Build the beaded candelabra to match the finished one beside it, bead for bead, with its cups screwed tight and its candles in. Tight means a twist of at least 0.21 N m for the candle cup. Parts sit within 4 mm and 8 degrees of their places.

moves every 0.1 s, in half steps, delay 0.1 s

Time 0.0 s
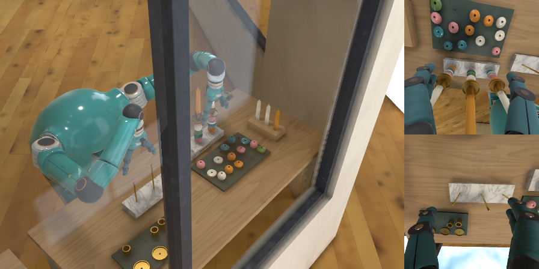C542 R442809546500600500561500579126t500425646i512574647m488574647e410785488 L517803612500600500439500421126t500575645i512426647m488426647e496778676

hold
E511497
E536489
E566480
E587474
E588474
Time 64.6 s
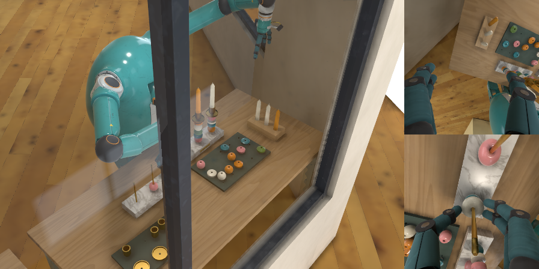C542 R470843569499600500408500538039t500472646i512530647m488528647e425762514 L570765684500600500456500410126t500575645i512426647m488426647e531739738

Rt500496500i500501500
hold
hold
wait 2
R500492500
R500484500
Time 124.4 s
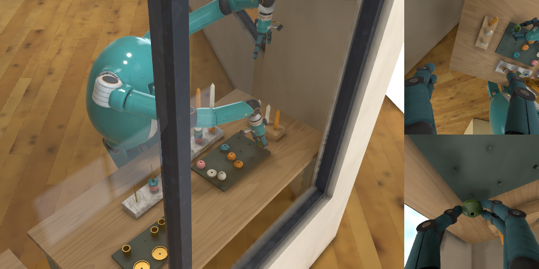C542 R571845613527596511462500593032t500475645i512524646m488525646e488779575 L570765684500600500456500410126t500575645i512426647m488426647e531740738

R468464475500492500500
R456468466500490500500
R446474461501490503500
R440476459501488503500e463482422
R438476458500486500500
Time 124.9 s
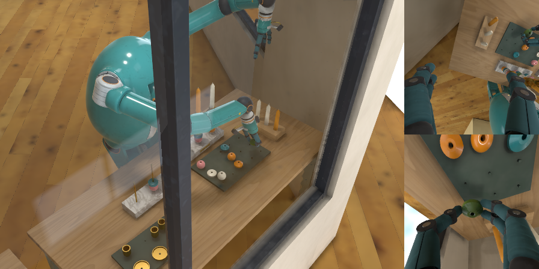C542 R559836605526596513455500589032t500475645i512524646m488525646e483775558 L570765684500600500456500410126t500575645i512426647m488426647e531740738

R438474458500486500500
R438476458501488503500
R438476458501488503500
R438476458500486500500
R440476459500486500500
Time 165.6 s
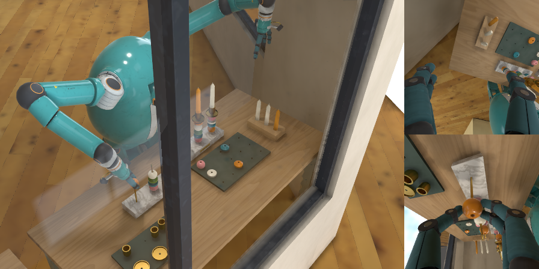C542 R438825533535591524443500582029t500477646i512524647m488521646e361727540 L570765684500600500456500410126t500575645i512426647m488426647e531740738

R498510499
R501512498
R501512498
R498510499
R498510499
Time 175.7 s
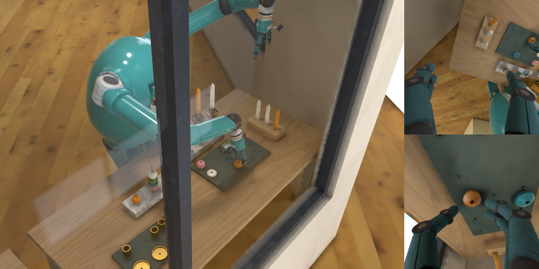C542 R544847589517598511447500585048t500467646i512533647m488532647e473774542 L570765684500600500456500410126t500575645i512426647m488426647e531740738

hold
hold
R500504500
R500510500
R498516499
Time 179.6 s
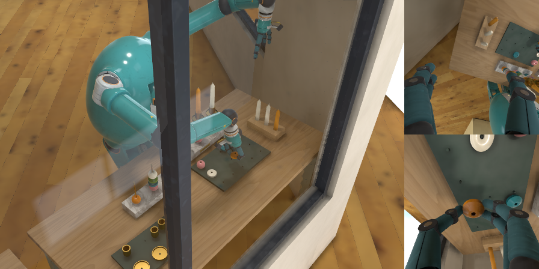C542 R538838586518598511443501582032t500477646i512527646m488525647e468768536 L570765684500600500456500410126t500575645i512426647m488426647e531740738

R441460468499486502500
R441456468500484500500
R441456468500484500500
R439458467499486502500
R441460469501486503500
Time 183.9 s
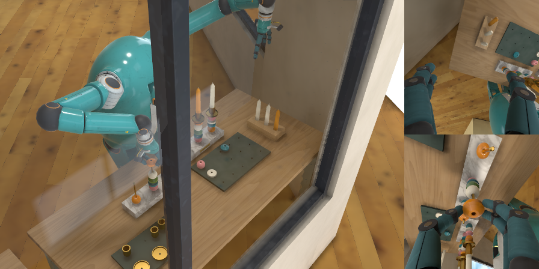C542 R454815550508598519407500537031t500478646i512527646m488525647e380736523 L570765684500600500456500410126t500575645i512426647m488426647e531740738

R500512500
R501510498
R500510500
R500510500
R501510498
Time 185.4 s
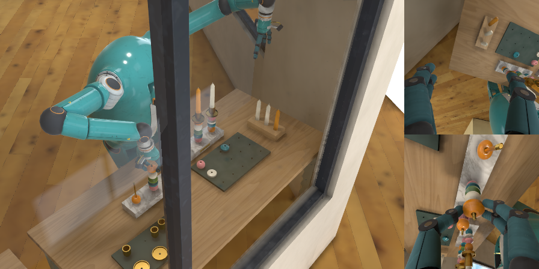C542 R454823550507598520407500537031t500478646i512527646m488525647e383738521 L570765684500600500456500410126t500575645i512426647m488426647e531740738

Rt500507498i500494499m500494499
Rt500502500i500498500m500498500
Rt500499500i500501500m500501500
Rt500498500i500502500m500502500
Rt500497500i500503500m500503500
R500502500t500496500i500504500m500504500
Rt500491500i500506500m500506500
Ri500503500
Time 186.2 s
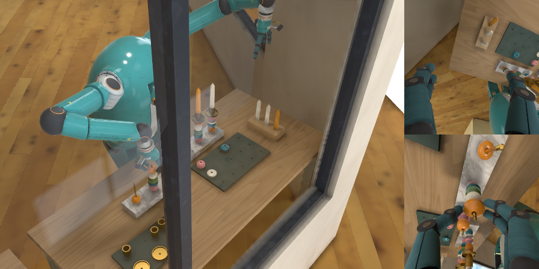C542 R454823550508598519407500537038t500474646i512530647m488529647e383738521 L570765684500600500456500410126t500575645i512426647m488426647e531740738

Ri500499500m500502499
Ri500498500
Ri500499500m500499500
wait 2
R500492500
R500482500
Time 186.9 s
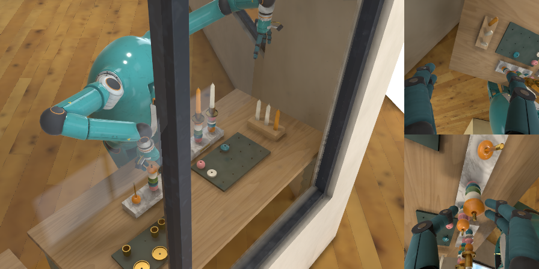C542 R454824550508598519407500537049t500467646i512532647m488532647e383738521 L570765684500600500456500410126t500575645i512426647m488426647e531740738

R502468501
R501456503
R509452505
R520458509500502500500
R535472516500504500500
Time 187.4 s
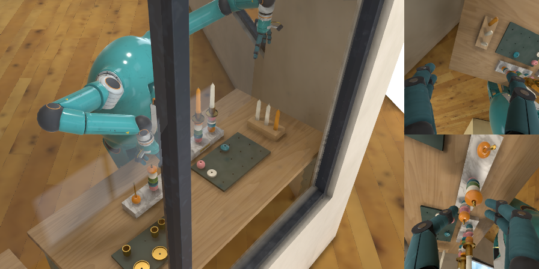C542 R455814551508598519407500537049t500467646i512532647m488532647e381736522 L570765684500600500456500410126t500575645i512426647m488426647e531740738

R548488520500506500500
R559502526500508500500
R565508532500508500500
R569510534500508500500
R571510534501508498500
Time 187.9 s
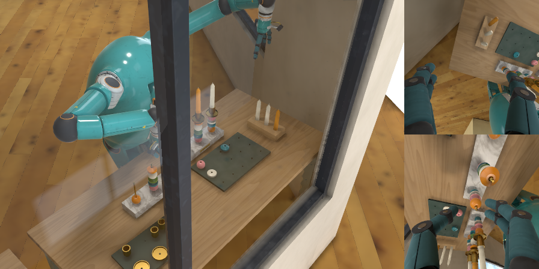C542 R469811557509598519409500542049t500467646i512532647m488532647e396743516 L570765684500600500456500410126t500575645i512426647m488426647e531740738

R571510534501510498500
R567512533500510500500e585524497
R567512533500508500500
R568510531501508498500
R569512532501508498500
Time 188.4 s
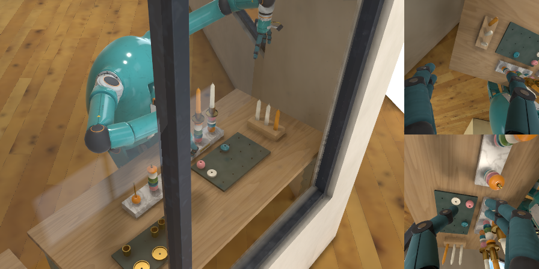C542 R488814566510598518413500550049t500467646i512532647m488532647e421752513 L570765684500600500456500410126t500575645i512426647m488426647e531740738

R569512534498508499500
R565516539498508499500
R559516545501508498500
R550518553501508498500
R542520558500508500500
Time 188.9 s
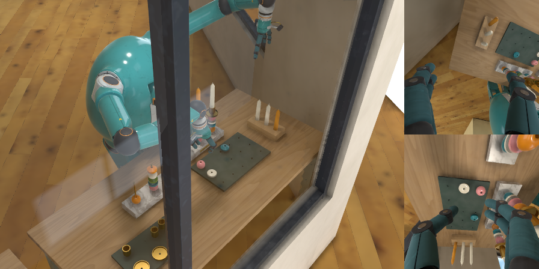C542 R506818577512598517417500556049t500467646i512532647m488532647e442758519 L570765684500600500456500410126t500575645i512426647m488426647e531740738

R538524561500506500500e564514534
R536528563501506498500
R534528562501506498500
R534526562500506500500
R535528560500506500500
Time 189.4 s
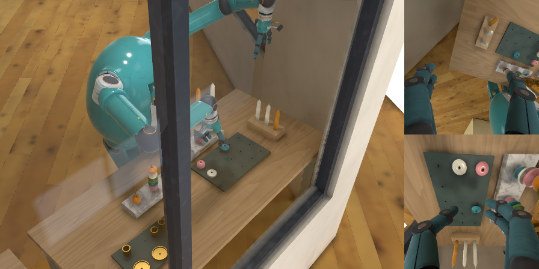C542 R517825593513598517421500561049t500467646i512532647m488532647e460764528 L570765684500600500456500410126t500575645i512426647m488426647e531740738

R534530562500506500500
R534528562501508498500
R535528560499506497500
R528532549500504500500
R519534536500504500500
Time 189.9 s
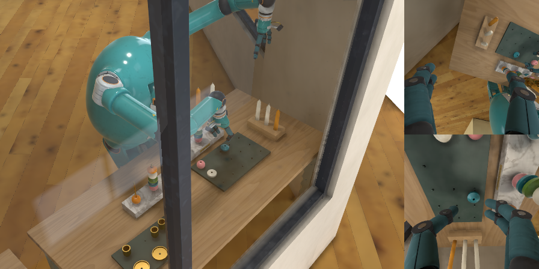C542 R527833610514598515425500566049t500467646i512532647m488532647e473770542 L570765684500600500456500410126t500575645i512426647m488426647e531740738

R512540521
R508542509
R501540503
R499534502501500498500e499512502
R498524499
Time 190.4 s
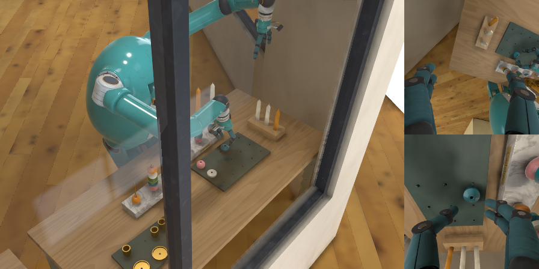C542 R530844616514598515426500567049t500467646i512532647m488532647e477776548 L570765684500600500456500410126t500575645i512426647m488426647e531740738

R501514498
hold
hold
R499500502
hold
hold
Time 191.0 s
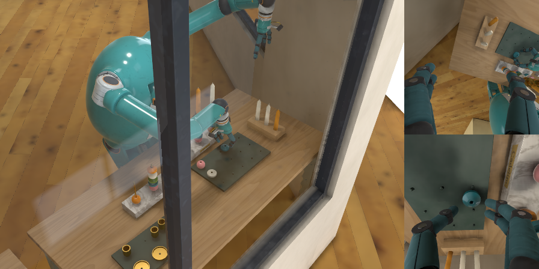C542 R530847616515598515426500567049t500467646i512532647m488532647e477777548 L570765684500600500456500410126t500575645i512426647m488426647e531740738

hold
R500504500
R500510500
R500516500
R500522500
R502526501500502500500
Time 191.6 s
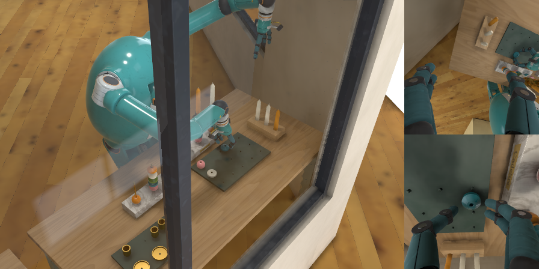C542 R530850616514598515426500567049t500467646i512532647m488532647e477779549 L570765684500600500456500410126t500575645i512426647m488426647e531740738

R502526501
R500518500
R500512500
R500506500
hold
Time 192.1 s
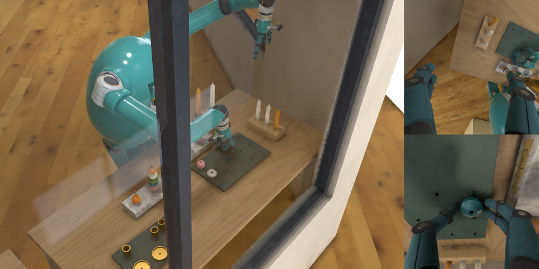C542 R530855616514598515427500568049t500467646i512532647m488532647e476782550 L570765684500600500456500410126t500575645i512426647m488426647e531740738

hold
Rt500506500i500495500m500495500
hold
Rm500495500
Rt500506500i500495500m500494500
Rt500506500i500495500m500494500
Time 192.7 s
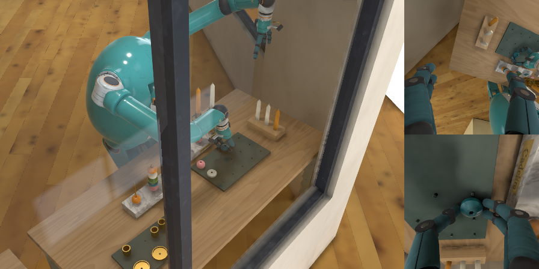C542 R530855616514598515427500568039t500472646i512528646m488527647e476782550 L570765684500600500456500410126t500575645i512426647m488426647e531740738

Rt500506500i500495500m500494500
Rt500501499i500501500m500494500
Rt500503499i500499500m500499500
Rt500507498i500496499m500497499
Rt500510497i500493498m500495498
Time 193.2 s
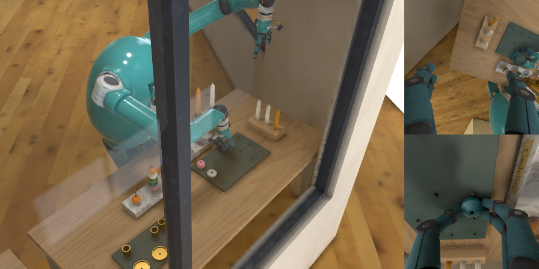C542 R530855616514598515427500568033t500475646i512527647m488523647e476782550 L570765684500600500456500410126t500575645i512426647m488426647e531740738

Rt500511497i500492498m500493498
Ri500491498
Rm500493498
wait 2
R500496500
R500490500
R500478500
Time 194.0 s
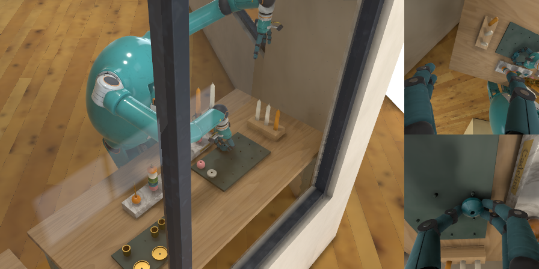C542 R530855616514598515427500568031t500476646i512526647m488522647e476782550 L570765684500600500456500410126t500575645i512426647m488426647e531740738

R501470498
R501462498
R498460499
R492460491
R486464480
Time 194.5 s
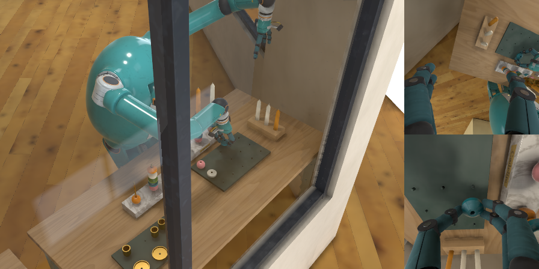C542 R530846616515598515427501568031t500476646i512526647m488522647e477777548 L570765684500600500456500410126t500575645i512426647m488426647e531740738

R478470465
R469476449
R461480440501500503500
R458482437
R458484437
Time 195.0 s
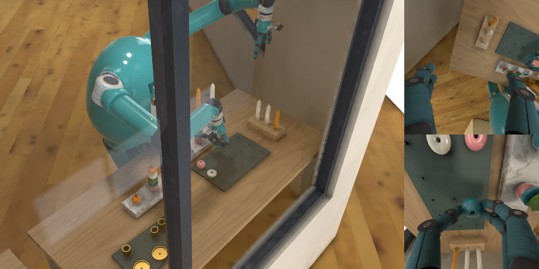C542 R522838603514598515427500568031t500476646i512526647m488522647e469772537 L570765684500600500456500410126t500575645i512426647m488426647e531740738

R456484437e443476449
R458486437
R458484437
R458484437
R460482436
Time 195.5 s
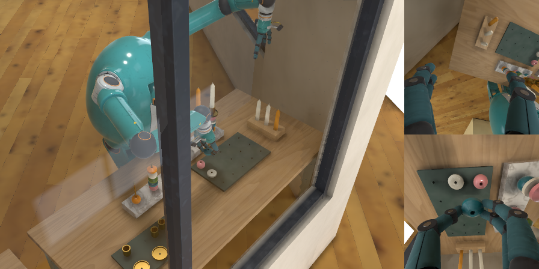C542 R510834586514598516427500568031t500476646i512526647m488522647e452767524 L570765684500600500456500410126t500575645i512426647m488426647e531740738

R458484435
R459484433
R459482433
R459482433
R457484433
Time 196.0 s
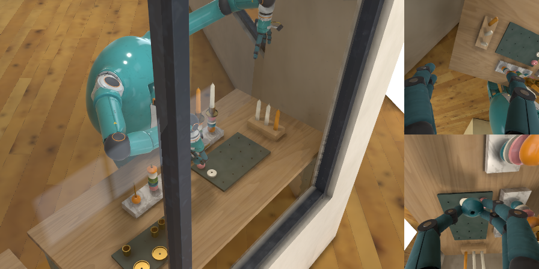C542 R498829567514598516427500568031t500476646i512526647m488522647e433761515 L570765684500600500456500410126t500575645i512426647m488426647e531740738

R457484433e427466490
R458484435
R458484435
R457484435
R457484433
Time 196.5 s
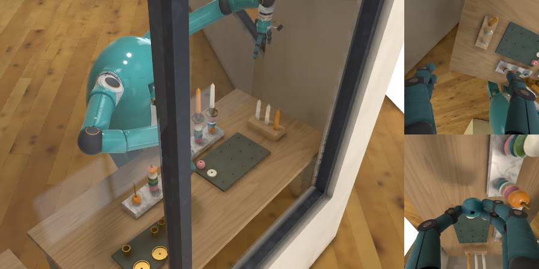C542 R486825549514598516427500568031t500476646i512526647m488522647e412753513 L570765684500600500456500410126t500575645i512426647m488426647e531740738

R457484435
R458484437
R453482446
R446482461
R439482475
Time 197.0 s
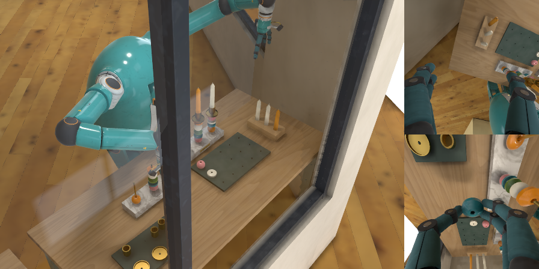C542 R474820533514598516427500568031t500476646i512526647m488522647e395745516 L570765684500600500456500410126t500575645i512426647m488426647e531740738

R432484490
R426482500
R424482506
R423482508
R426482507e437466550
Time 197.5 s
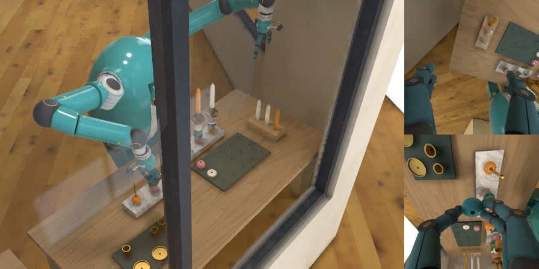C542 R454815531514598515427500568031t500476646i512526647m488522647e377734525 L570765684500600500456500410126t500575645i512426647m488426647e531740738

R435488505
R446494505
R460504506
R476508502
R487510500
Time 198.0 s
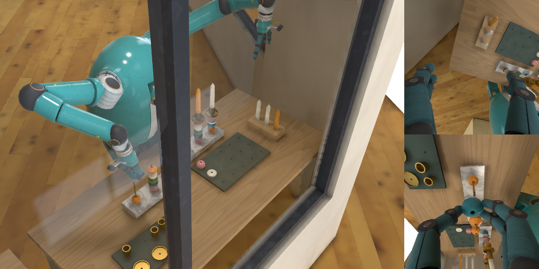C542 R439813533514598515427500568031t500476646i512526647m488522647e364726537 L570765684500600500456500410126t500575645i512426647m488426647e531740738

R496510499
hold
hold
hold
R500502500
R500506500
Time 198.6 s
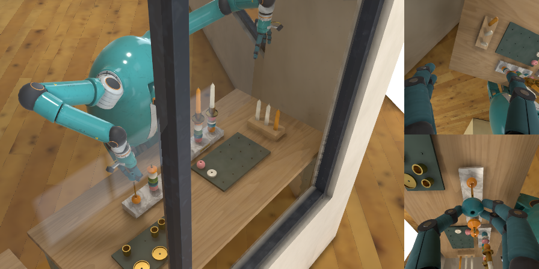C542 R438815533514598516427500568031t500476646i512526647m488522647e364726538 L570765684500600500456500410126t500575645i512426647m488426647e531739738

R500510500
R500512500
R500510500
R500510500
R500512500
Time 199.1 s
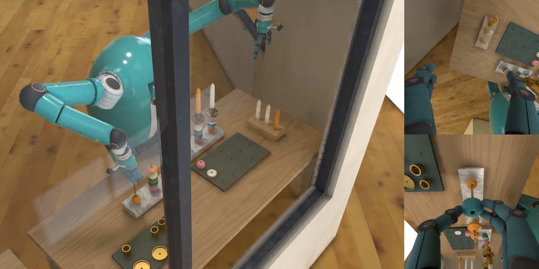C542 R438818533514598515427500568031t500476646i512526647m488522647e365727537 L570765684500600500456500410126t500575645i512426647m488426647e531739738

R500512500
R500510500
R500510500
R500510500
R500510500
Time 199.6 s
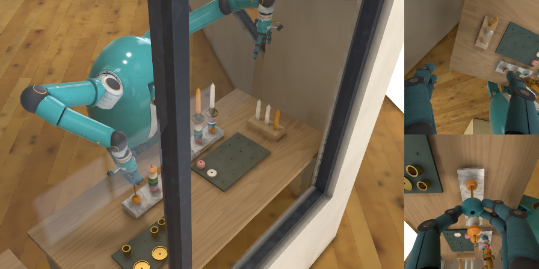C542 R438821533514598516427499568031t500477646i512526647m488522647e366727535 L570765684500600500456500410126t500575645i512426647m488426647e531739738

R500510500
R500510500
R500512500
R500512500
R501510498
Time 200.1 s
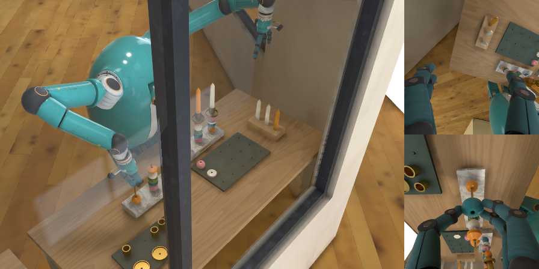C542 R438824533514598516427499568031t500477646i512526647m488522647e367728534 L570765684500600500456500410126t500575645i512426647m488426647e531739738

R501510498
R501510498
R498510499
R498510499
R501512498
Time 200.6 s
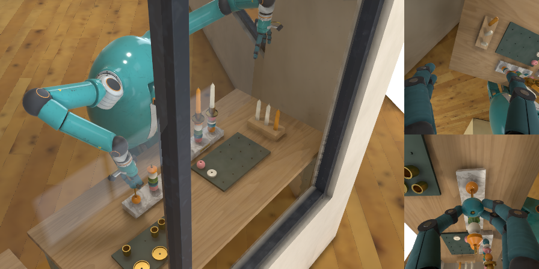C542 R438827533514598516427500568031t500477646i512526647m488522647e368728533 L570765684500600500456500410126t500575645i512426647m488426647e531739738

R501512498
R498512499
R498512499
R500512500
R501510498
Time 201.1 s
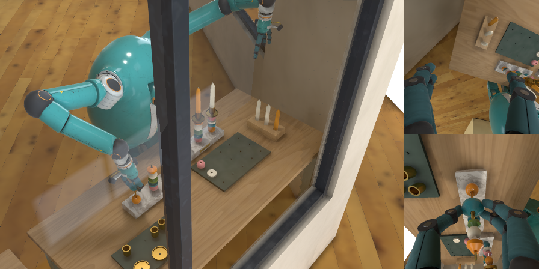C542 R438830533514598516427499568031t500477646i512526647m488522647e369729532 L570765684500600500456500410126t500575645i512426647m488426647e531739738

R500510500
R500510500
R500512500
R500512500
R500510500
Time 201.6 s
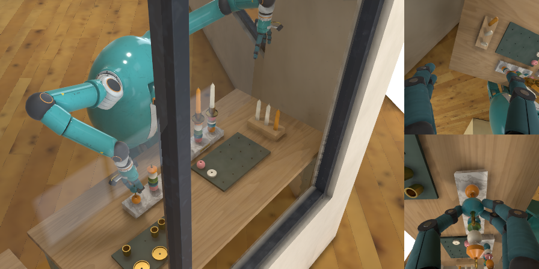C542 R438833533514598516427499568031t500477646i512526647m488522647e371730530 L570765684500600500456500410126t500575645i512426647m488426647e531739738

R500510500
R500510500
R498510499
R498512499
R500512500
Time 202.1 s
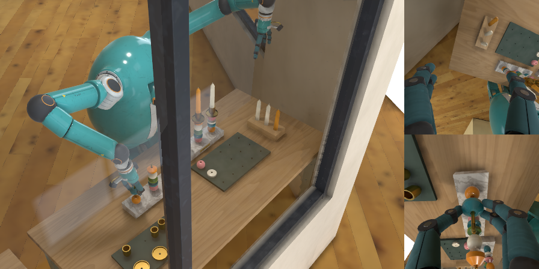C542 R438836533514598516427500568031t500477646i512526647m488522647e372731529 L570765684500600500456500410126t500575645i512426647m488426647e531739738

R501510498
R501510498
R500510500
R500510500
R500512500
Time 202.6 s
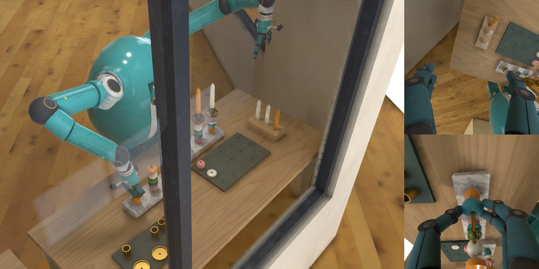C542 R438839533514598515427499568031t500477646i512526647m488522647e373733527 L570765684500600500456500410126t500575645i512426647m488426647e531739738

R500512500
R498510499
R498508499
hold
hold
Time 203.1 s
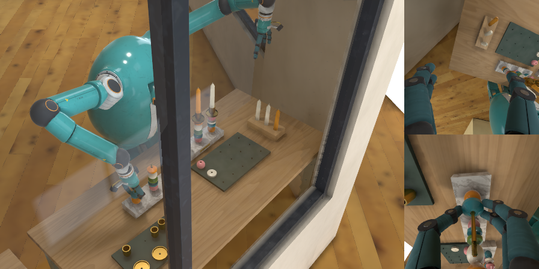C542 R438842533514598516427500568031t500477646i512526647m488522647e375734526 L570765684500600500456500410126t500575645i512426647m488426647e531739738

hold
R500500500t500505499i500496499m500496499
Rt500501500i500499500m500499500
Rt500498500i500502500m500502500
Rt500497500i500503500m500503500
Rt500496500i500504500m500504500
Rt500492500i500507500m500509500
Ri500505500
Ri500502500m500505500
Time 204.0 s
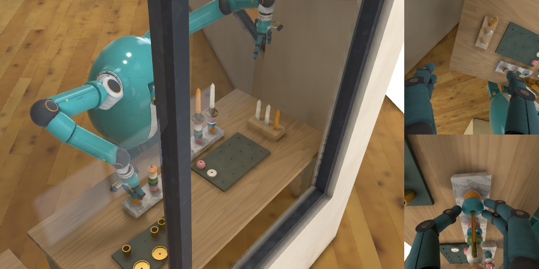C542 R438842533514598515427500568040t500471646i512531647m488527647e375734526 L570765684500600500456500410126t500575645i512426647m488426647e531739738

hold
hold
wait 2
R500492500
R500482500
R500468500
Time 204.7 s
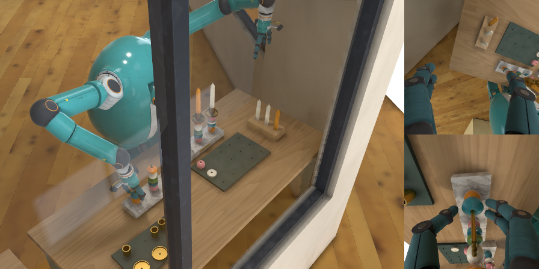C542 R438841533514598515427500568049t500467646i512533647m488532647e374734526 L570765684500600500456500410126t500575645i512426647m488426647e531739738

R500454500
R500440500
R500432500
R503434499
R508440496499502502500
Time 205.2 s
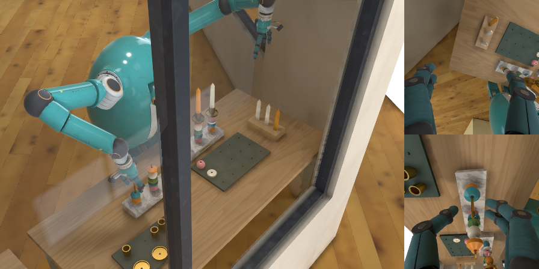C542 R438827533514598515427500568049t500467646i512533647m488532647e369728533 L570765684500600500456500410126t500575645i512426647m488426647e531739738

R520454496499510502500
R534470494499518504500
R549486491498524506500
R561498489498528506500
R565504490498530506500
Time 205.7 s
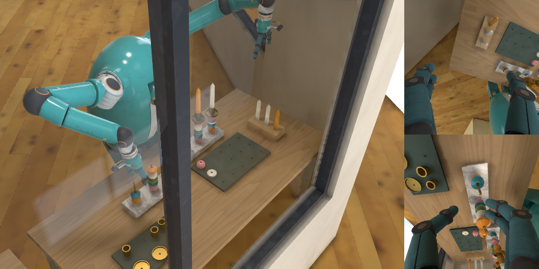C542 R445816532513598512436499577049t500467646i512533647m488532647e370729532 L570765684500600500456500410126t500575645i512426647m488426647e531739738

R566506491498532506500
R569506489498534506500
R569506489497532508500
R566506497496530507500
R563510508496528505500
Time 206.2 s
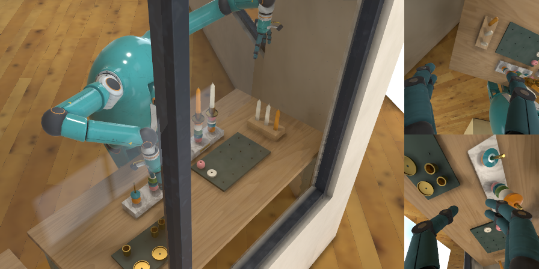C542 R463818529509599507461497592049t500467646i512533647m488532647e386740519 L570765684500600500456500410126t500575645i512426647m488426647e531739738

R559512524497524503500
R555516537499518504500
R553520549499514504500e572530486
R550522557499514502500
R549520561499514502500
